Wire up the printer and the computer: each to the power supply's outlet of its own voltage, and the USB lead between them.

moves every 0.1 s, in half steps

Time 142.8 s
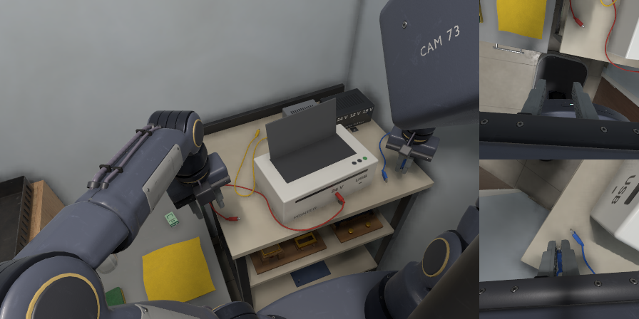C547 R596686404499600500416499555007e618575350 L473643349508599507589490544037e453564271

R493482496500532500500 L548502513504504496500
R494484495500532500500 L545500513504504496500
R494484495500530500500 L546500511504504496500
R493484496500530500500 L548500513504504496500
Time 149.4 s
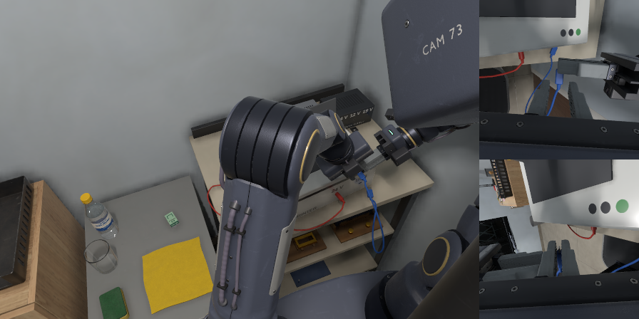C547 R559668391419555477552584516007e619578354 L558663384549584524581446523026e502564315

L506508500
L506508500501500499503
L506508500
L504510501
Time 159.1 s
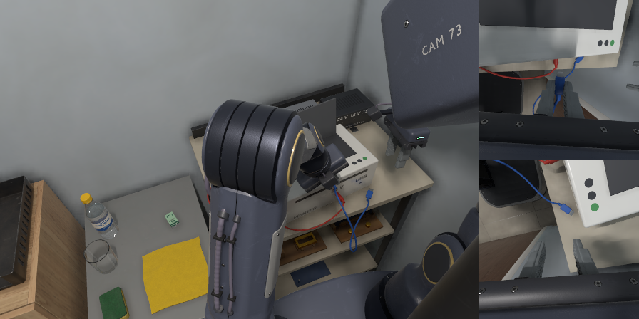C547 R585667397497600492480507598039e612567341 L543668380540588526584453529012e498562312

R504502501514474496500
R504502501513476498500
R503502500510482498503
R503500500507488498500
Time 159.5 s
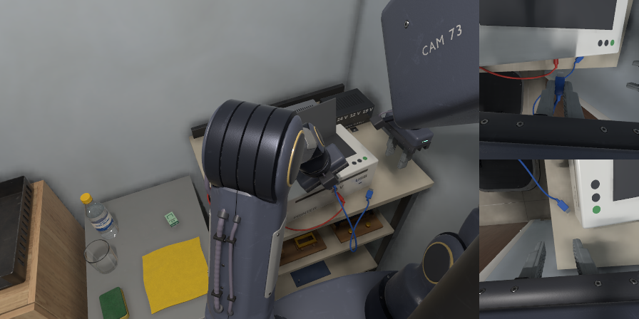C547 R586668398499600499466500594039e612566338 L543668380540588526584453529012e498562312

hold
hold
R497498497500500500503
R497498497500500500496
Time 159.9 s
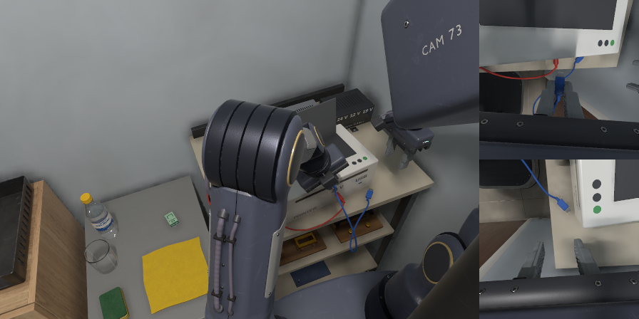C547 R586668398500600500464500593042e612566338 L543668380540588526584453529012e498562312

hold
R500498497
hold
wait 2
R497502495503494500500
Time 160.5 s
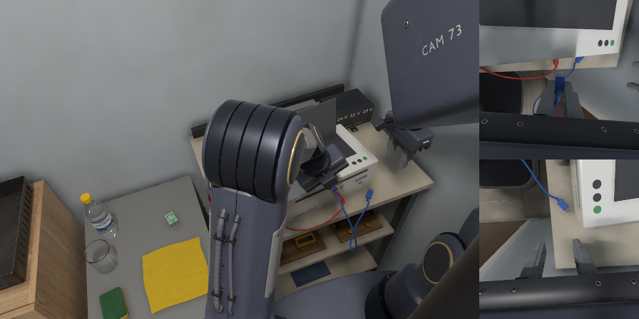C547 R586668398500600500464500593038e612566338 L543668380540588526584453529012e498562312

R495506490505488497503
R492512485508480494500
R490516481511474494497
R489516479511472494500
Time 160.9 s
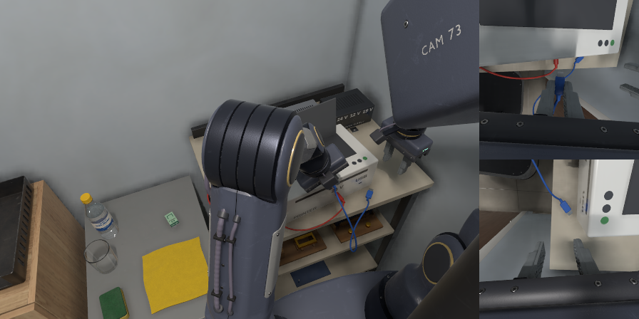C547 R585671395503600506450496587039e612565336 L543668380540588526584453529012e498562312

R489516479512470492493
R489518479512470492500
R489518479511472494500
R489516479511472494500
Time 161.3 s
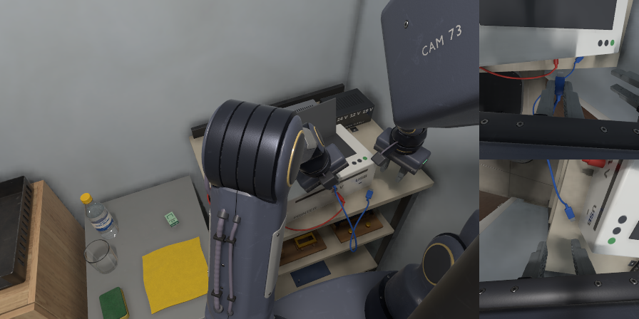C547 R582675391505599515433492574034e611564334 L543668380540588526584453529012e498562312

R490516481512472492497
R489518482512472492507
R488518481512470492500
R489518482511472494500
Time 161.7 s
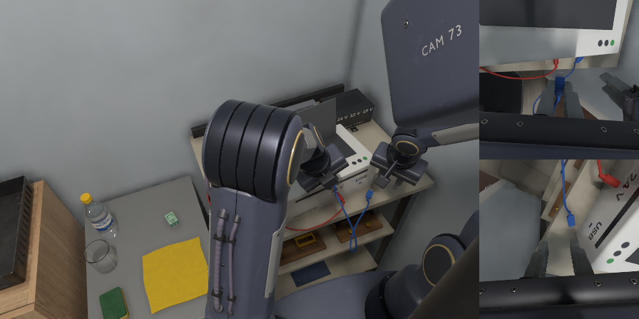C547 R580679388507597525419491558031e611564333 L543668380540588526584453529012e498562312

R489518485511474494500
R488526495510478495500
R488532508508480497503
R488538516508484499500
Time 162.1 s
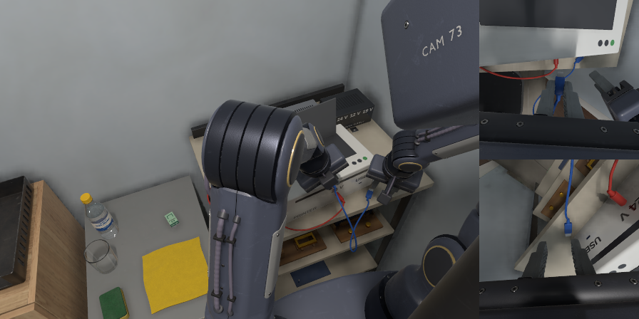C547 R578685388505595532411490544034e610565338 L543668380540588526584453529012e498562312

R490540518508486499494e498524557
R490540518508486499500
R490540520508486499500
R491532516507490501504
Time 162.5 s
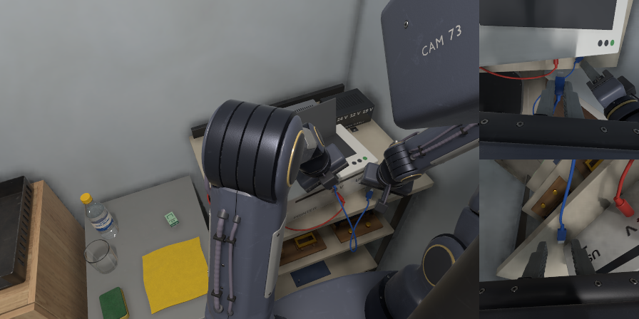C547 R576693393502593537407488534034e609570350 L543668380540588526584453529012e498562312

R492522512506492500500
R495510506
hold
hold
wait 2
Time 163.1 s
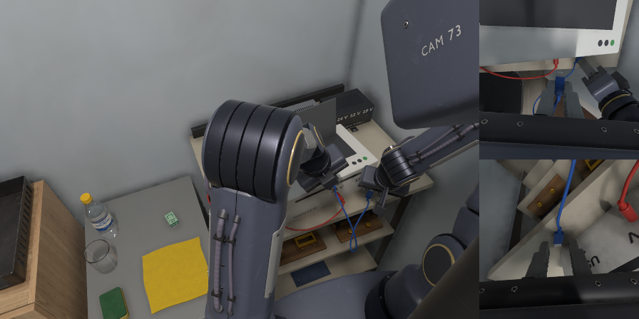C547 R575696394501592539406487532028e609573355 L543668380540588526584453529012e498562312

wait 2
R500502500
R500506500
R500508503
R500508503
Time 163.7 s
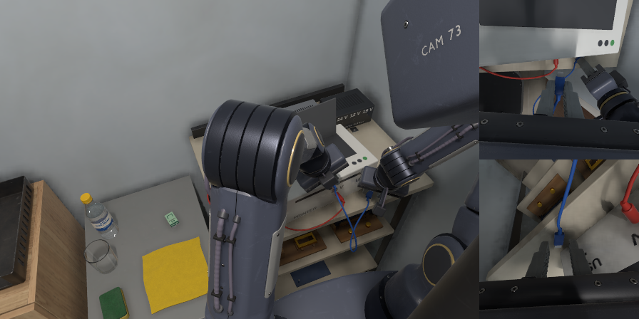C547 R576697395501592539406487532028e609574356 L543668380540588526584453529012e498562312

R500510503
R499510501
R497510503
R497508503
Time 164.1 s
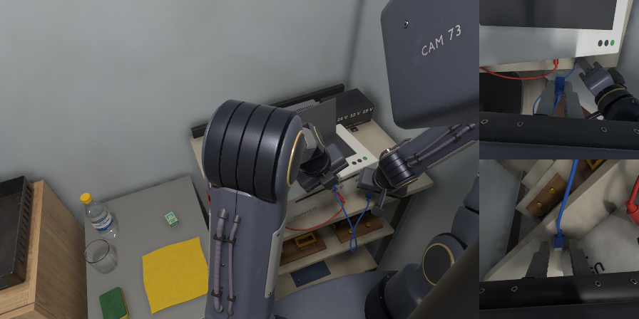C547 R576699396501592539406488532028e609576359 L543668380540588526584453529012e498562312

R499510501500500500503
R500510503
R500508503
R501506501500500500496
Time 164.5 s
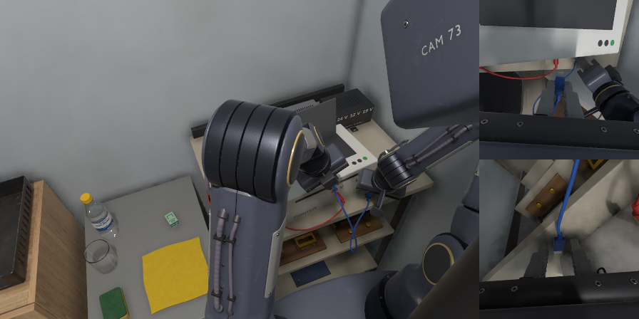C547 R576702396501592539406488532031e610578361 L543668380540588526584453529012e498562312

R500506500
hold
R499500499500500500506
hold
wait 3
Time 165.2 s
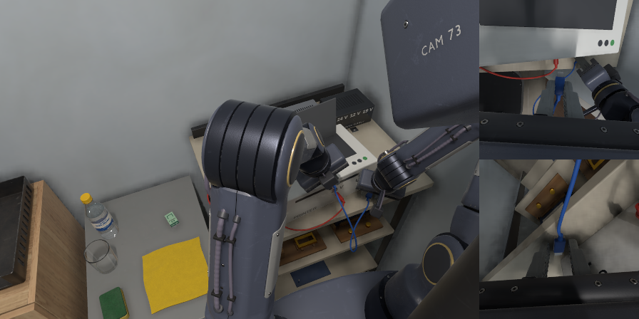C547 R576702397501592539406487532027e610579362 L543668380540588526584453529012e498562312

R499498499500500500473
hold
hold
hold
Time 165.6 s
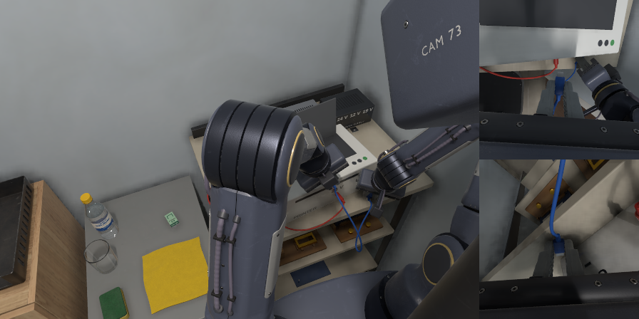C547 R576702397501592539406487532015e610579362 L543668380540588526584453529012e498562312

hold
hold
hold
R501496499
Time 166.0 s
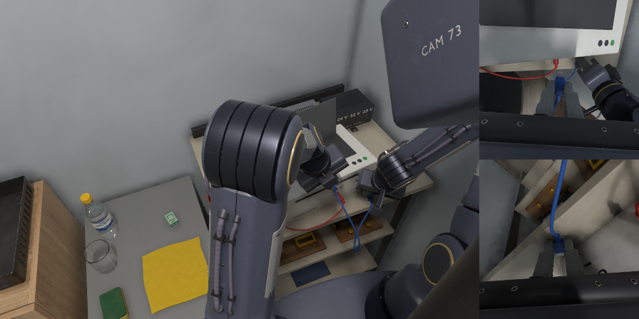C547 R576702397501592539406488532015e610579362 L543668380540588526584453529012e498562312

R504494498
R505490497
R505490497
R507490498501500499500
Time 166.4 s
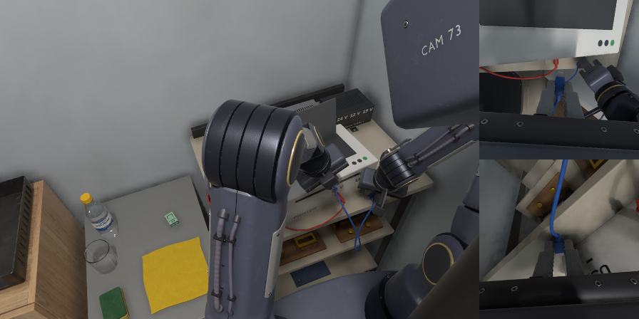C547 R577701397501592539406487532015e610578360 L543668380540588526584453529012e498562312

R510492501
R511492502
R511492502
R510492501
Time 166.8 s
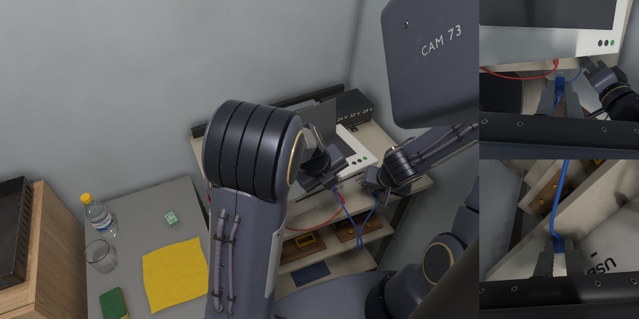C547 R579700397501592539406488532015e611576358 L543668380540588526584453529012e498562312

R509494502
R510496504500498497500
R510498504
R510498504
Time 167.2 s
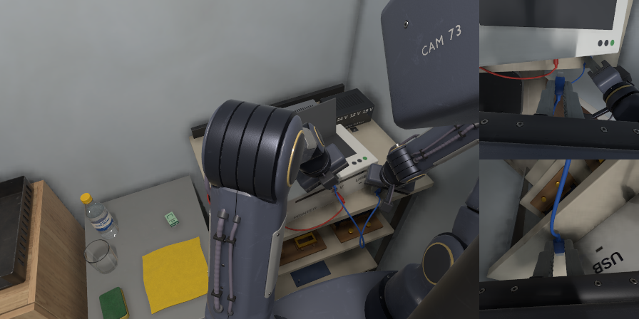C547 R581699398502592539406489531015e611575357 L543668380540588526584453529012e498562312

R510498504
R510498504
R510498504500498497500
R510498504
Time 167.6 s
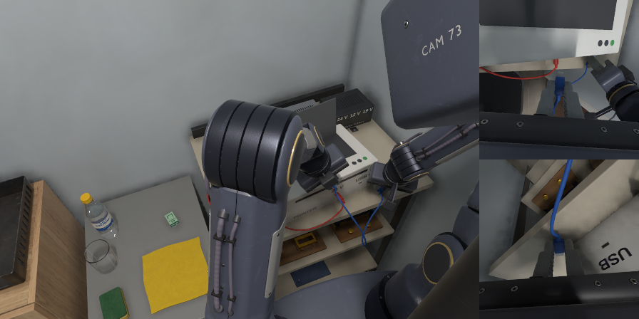C547 R584699399502592539405489531015e611575356 L543668380540588526584453529012e498562312

R510498504
R510498504
R510498504499500499500
R509498502
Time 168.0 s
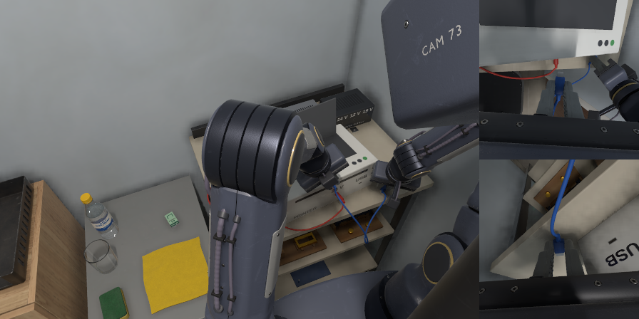C547 R586699401503592538405490530015e611575356 L543668380540588526584453529012e498562312

R509498502500498497500
R510496504
R509496505
R509498505
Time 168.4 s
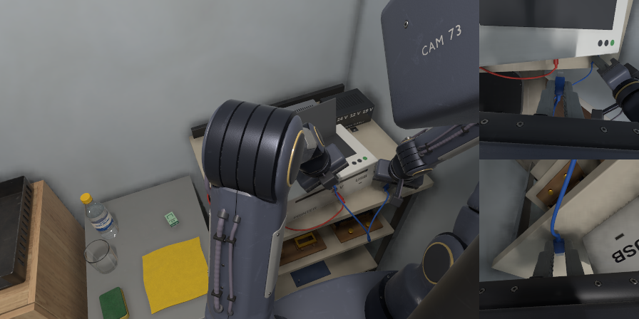C547 R588699402503592538405491529015e611575355 L543668380540588526584453529012e498562312

R510498504500500497500
R510498504
R509498505500498497500
R507498507
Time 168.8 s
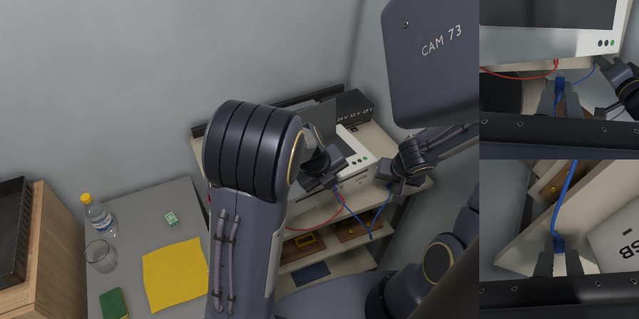C547 R590699403505592538405493529015e611575355 L543668380540588526584453529012e498562312

R507498507
R507498507
R507500507500498497500
R506500505
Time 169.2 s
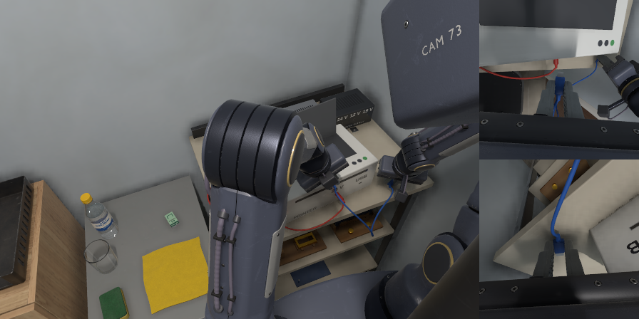C547 R592699405505593538404494528015e611575355 L543668380540588526584453529012e498562312

R505500507
R506500508
R509500508499498499500
R509502508
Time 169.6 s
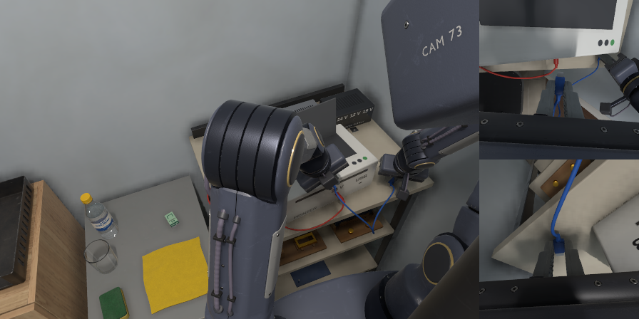C547 R593699407505592538404494527015e611575356 L543667380540588526584453529012e498562312

R497500497500500500500
hold
hold
hold
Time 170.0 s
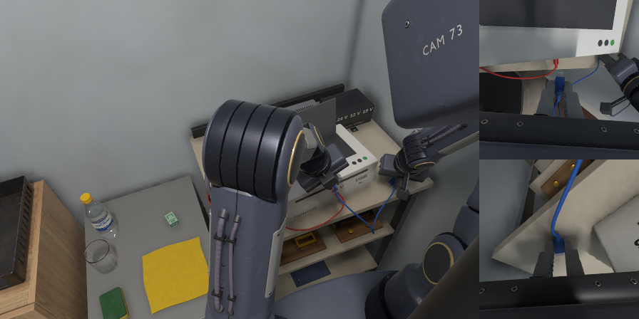C547 R593699407505593538404494527015e611575356 L543668380540588526584453529012e498562312

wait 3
R500498497
R504498498500500497500
R510498498
R513498501
R513498501
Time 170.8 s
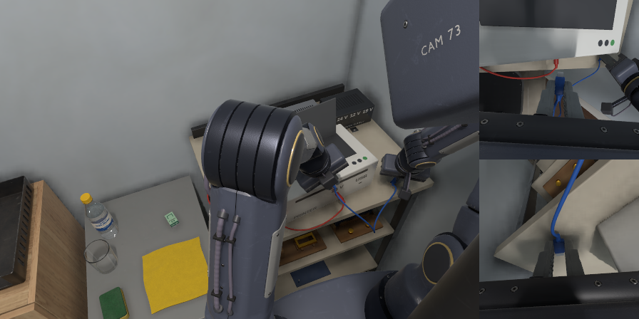C547 R595699407506593537404495527015e611575356 L543668380540588526584453529012e498562312

R510498501
R510498501
R511498502
R511498502
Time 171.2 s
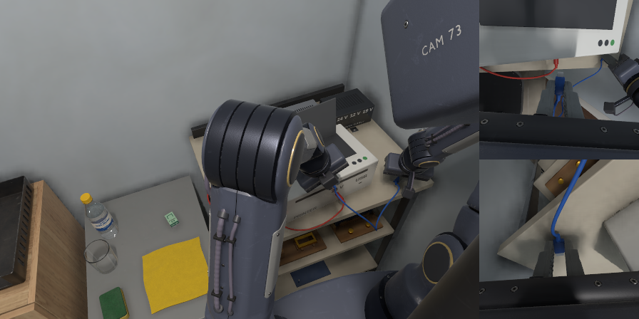C547 R597699407506593537404495527015e612575355 L543668380540588526584453529012e498562312

R510498504
R509500505
R505500507499498499500
R503500508500498497500
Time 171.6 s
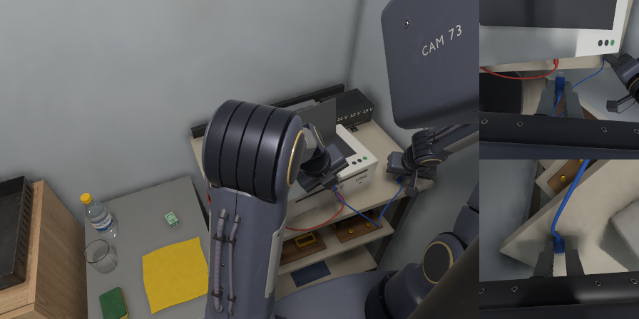C547 R599700409506593537404495527015e612575356 L543668380540588526584453529012e498562312

R502500510500498497500
R503500508500498497500
R503500508500498497500
R503500508500498497500
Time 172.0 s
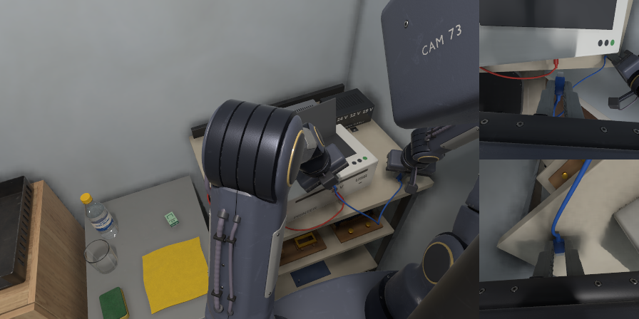C547 R600700411507593537403497525015e611576357 L543668380540588526584453529012e498562312

R504500511500498497500
R503502508500498497500
R503504508
R502506507500498497500
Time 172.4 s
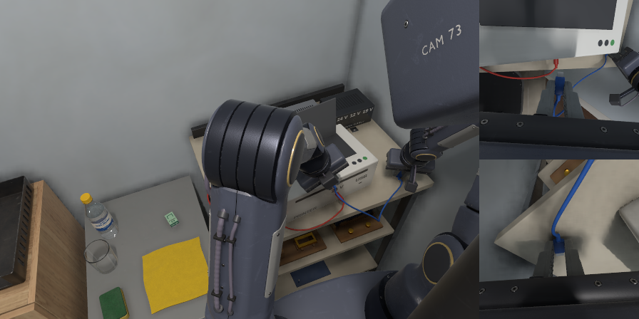C547 R601701413508593537403499524015e611577358 L543668380540588526584453529012e498562312

R502508504
R499508499
R499506499
hold
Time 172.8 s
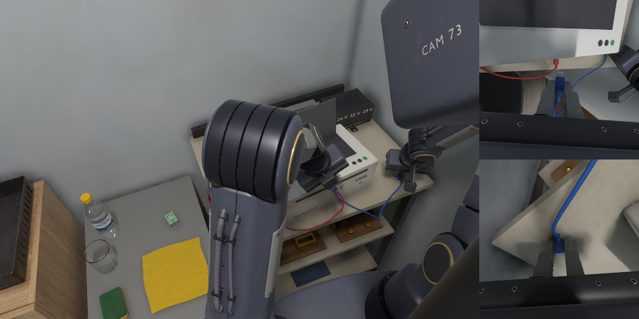C547 R601702414509593537403500523015e611578360 L543668380540588526584453529012e498562312

R499498499
hold
hold
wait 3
R500498497500500500509
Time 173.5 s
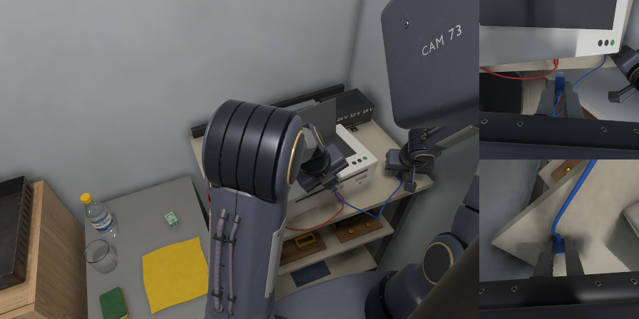C547 R601702414509593536403500523015e611578360 L543668380540588526584453529012e498562312

hold
hold
hold
hold
R497498497500500500509
